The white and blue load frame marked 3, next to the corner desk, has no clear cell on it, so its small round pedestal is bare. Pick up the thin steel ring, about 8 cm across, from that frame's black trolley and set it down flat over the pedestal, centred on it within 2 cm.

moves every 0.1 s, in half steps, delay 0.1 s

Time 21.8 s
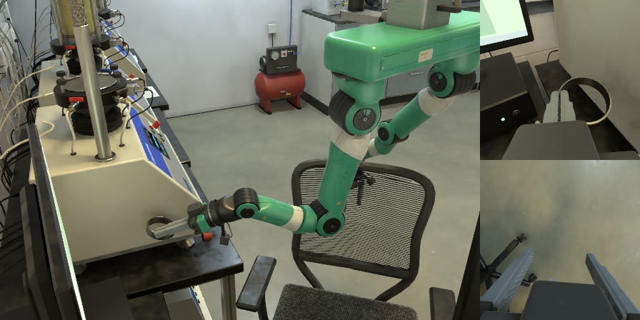C527 R607763649500600500582500557080e626658611 L438674493406535500500501600001e551674507

hold
R500498500 L500498500
R500494500 L500494500
R500488500e501486502 L500486500e500486500
R500478500e498472505 L500478500e500476500
R500468500e498462505 L500468500e500468500
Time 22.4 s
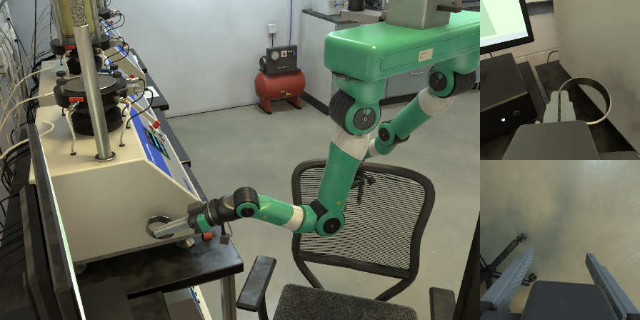C527 R607762649500600500582500557080e626658610 L438673493406535500500501600001e551673507

R500460500e499458503 L500460500e503458501
R500452500e503456497 L500452500e500452500
R500444500e502450499 L500444500e498448501
R500436500e497440503 L500436500e497444499
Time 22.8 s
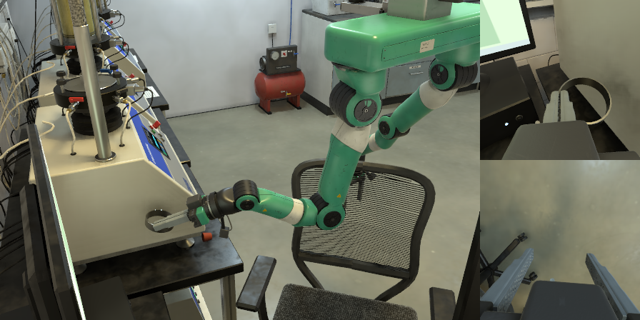C527 R607756649500600500582500557080e626652611 L438667493406535500500501600001e551667507

R500430500e495432509 L500432500e497440499
R500428500e494428511 L500430500e497438499
R501430497e495432509 L500432500e497440499
R501432497e496434506 L500434500e498440501
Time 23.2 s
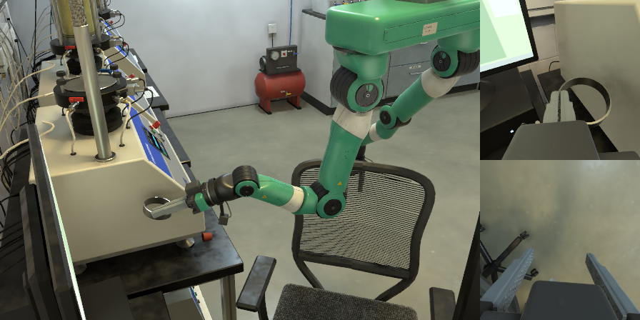C527 R606746650501600499582500557080e626642611 L438657493406535500500501600001e551658507

R501436497e499438503 L500438500e500440500
R501436497e500440500 L500440500e500440500
R501434497e499438503 L500438500e500440500
R501434497e499436503 L500438500e500440500
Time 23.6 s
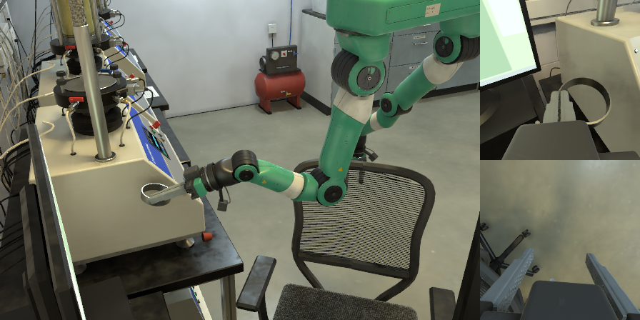C527 R606736650501600499582500557080e625632612 L438646493406535500500501600001e550648507

R501434497e497436503 L500438500e500440500
R501434497e499436503 L500438500e500440500
R501438497e500440500 L500440500e500440500
R501436497e500440500 L500440500e500440500
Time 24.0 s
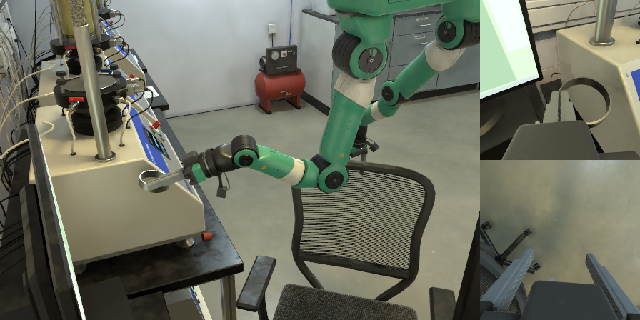C527 R606726650501600499582500557080e625622612 L438636493406535500500501600001e550638507

R501436497e500440500 L500438500e500440500
R501434497e499436503 L500438500e500440500
R501434497e498436505 L500436500e500440500
R501432497e498436505 L500436500e498440501
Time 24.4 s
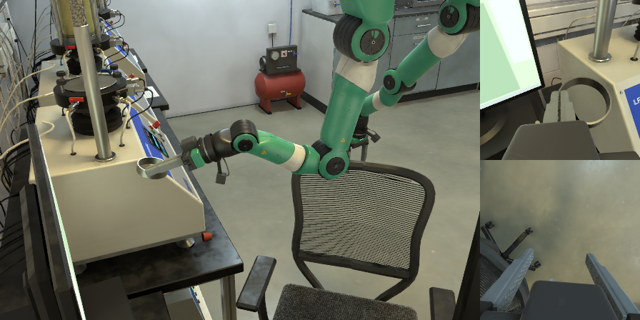C527 R606716650501600499582500557080e625612611 L438626493406535500500501600001e550628507

R501436497e500440500 L500438500e500440500
R501436497e500440500 L500440500e500440500
R503436497e500440500 L500440500e500440500
R501436497e500438500 L500440500e500440500
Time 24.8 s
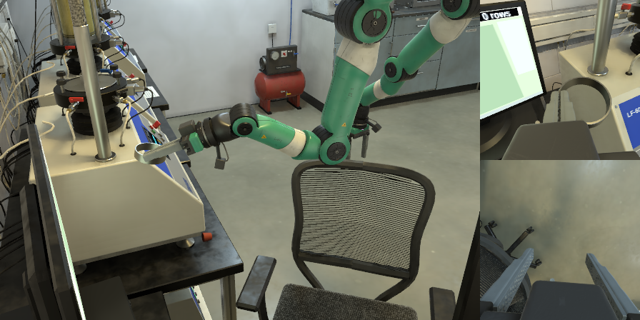C527 R606706650501600499582500557080e625602612 L438616494406535500500501600001e550618507

R501432497e498436505 L500436500e498440501
R501434497e499436503 L500436500e498440501
R501432497e498436505 L500434500e498440501
R501436497e500440500 L500438500e500440500
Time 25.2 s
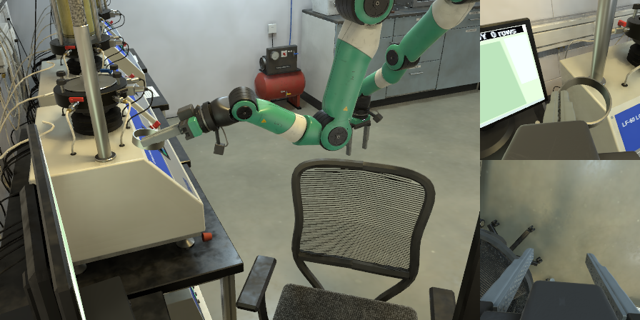C527 R607697650501600499582500557080e625592612 L438608493406535500500501600001e551608507

R501436497e500440500 L500438500e500440500
R501434497e499438503 L500438500e500440500
R501436497e500440500 L500438500e500440500
R501434497e499438503 L500436500e500440500
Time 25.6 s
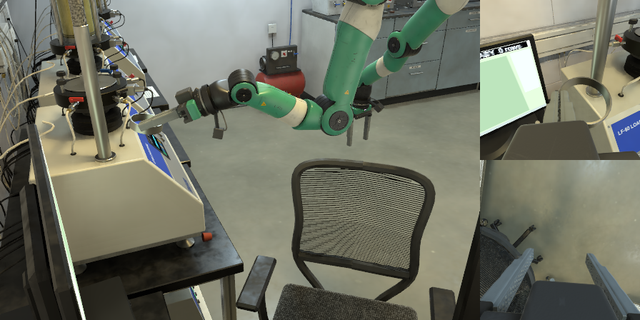C527 R606687650501600499582500557080e625582611 L438598493406535500500501600001e551598507

R501436497e499438503 L499438498e500440500
R501436497e499438503 L499438498e500440500
R501438497e501442497 L498442501e500440500
R501444497e505448491 L500446500e503440501
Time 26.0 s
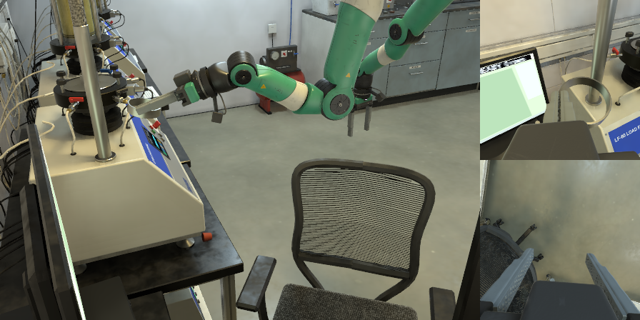C527 R606677650501600499582500557080e625572611 L438588493406535500500501600001e550588507

R501452497e502448495 L500454500e505446502
R502462499e501458497 L500464500e504456500
R502472499e501468502 L500472500e503470501
R500482500e500482500 L500482500e500482500
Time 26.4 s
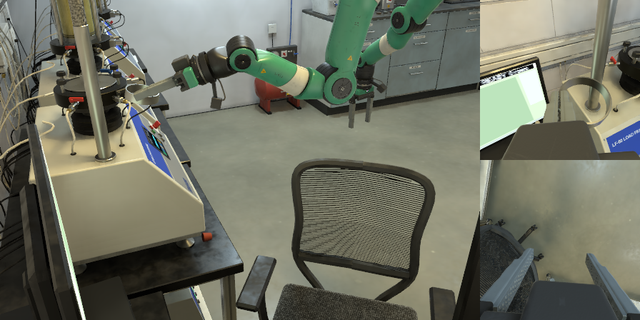C527 R607667649500600500582500557080e626563611 L438579493406535500500501600001e551579507

Re500490500 L500488500
hold
hold
hold
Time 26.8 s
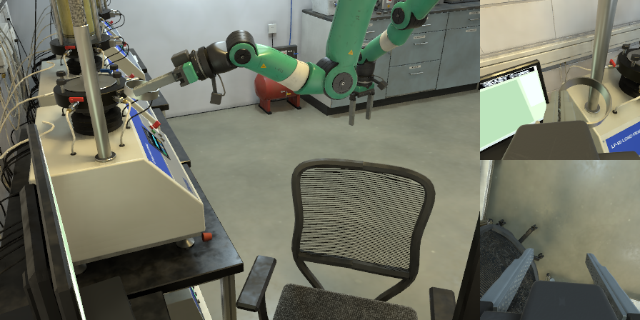C527 R607665649500600500582500557080e626561611 L438577493406535500500501600001e551576507

hold
B505498500
B517495500
B533491500
B546487500
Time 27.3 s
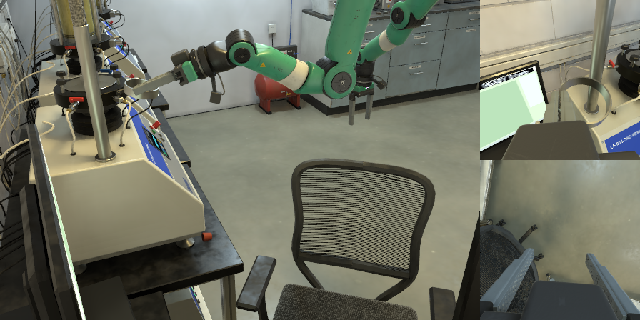C527 R606665651500600500582500557080e625561613 L437576495406535500501501600001e550576510

B555485500
B558484500
B556484500
L500500500 B548486500
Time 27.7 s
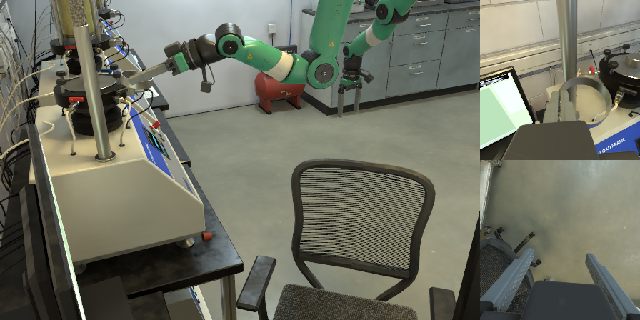C527 R599665672500600501582500557080e618561633 L430576516406535500501500600001e543576530

B537489500
B522494500
hold
hold
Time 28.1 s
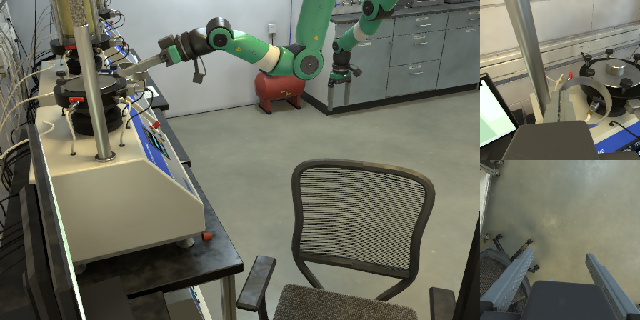C527 R593665689500600500582500557080e612561650 L424576533406535500500500600001e538576546

hold
hold
hold
hold
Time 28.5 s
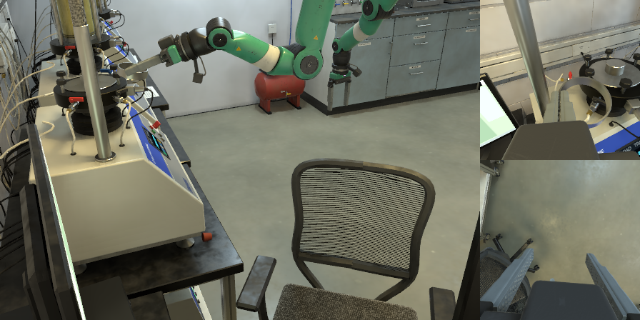C527 R593665688500600500582500557080e612561649 L425576532406535500500501600001e538576546

L489500509
L478500519501502497500
L464500527500502496500
L460498533499504494500
L454500538
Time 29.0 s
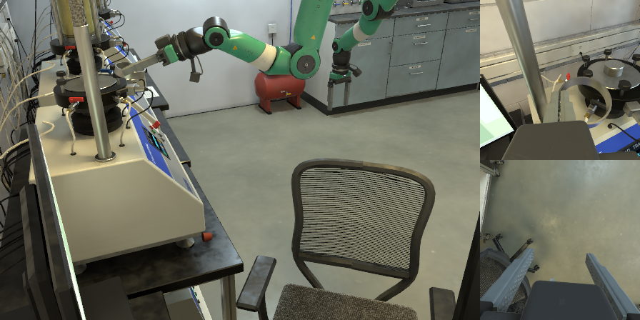C527 R593665688500600500582500557080e612561649 L423577534406535501501500600001e535576546

L450500544499504494500
L445502549501504493500
L443502550501504493500
L441500549501504493500
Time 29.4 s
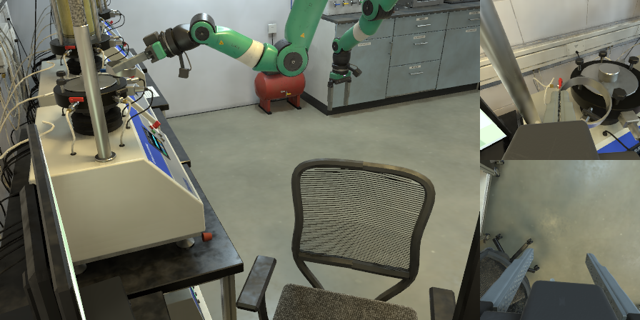C527 R593665688500600500582500557080e612561649 L414577541408539502503501600001e527574546

L440498547501504493500
L435496547500504491500
L436498548500504491500
L437502550500504489500
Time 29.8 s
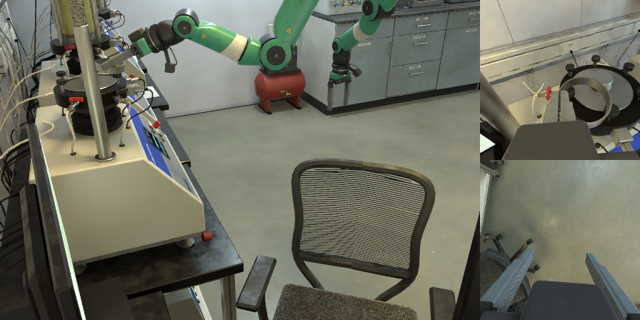C527 R593665688500600500582500557080e612561649 L404577548410543504505500600001e517570548

L440506551500504489500
L442508546499504487500
L445512542499504487500
L448512536499502487500
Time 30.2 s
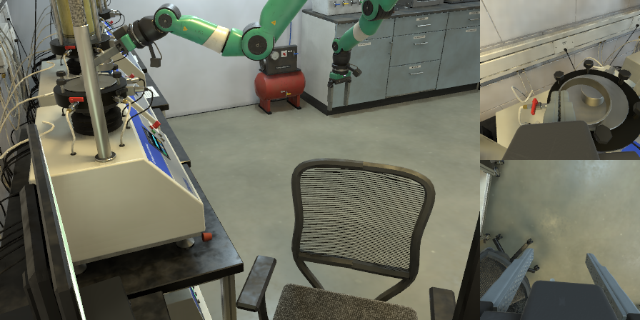C527 R593665688500600500582500557080e612561649 L394578556413548506507500600001e507563551

L451514533499502487500
L457516530499502487500
L462516524500502489500
L477512517
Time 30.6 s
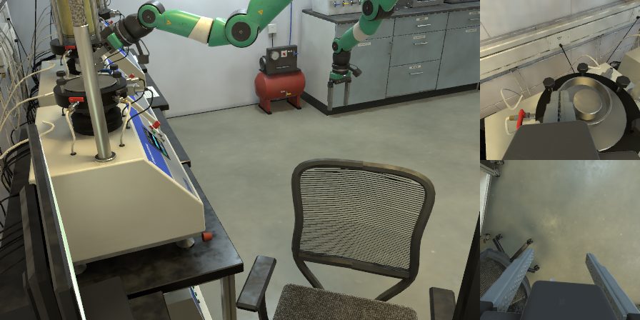C527 R593665688500600500582500557080e612561649 L385580562416554507508500600001e497555553

hold
L497502503
hold
hold
